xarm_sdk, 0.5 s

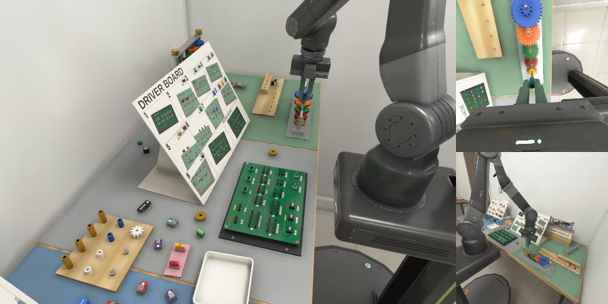R 286 -293 926, 0 0 -100, -100 -1 0, 11. Camera 305 602 1372, 20 -76 -62, -97 -26 1
arm.set_servo_cartesian([286.3, -292.9, 926.1, -179.9, -0.2, -89.4])
arm.set_gripper_position(82)

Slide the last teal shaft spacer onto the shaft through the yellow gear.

arm.set_servo_cartesian([285.7, -291.8, 914.3, -179.9, -0.2, -89.9])
arm.set_gripper_position(0)
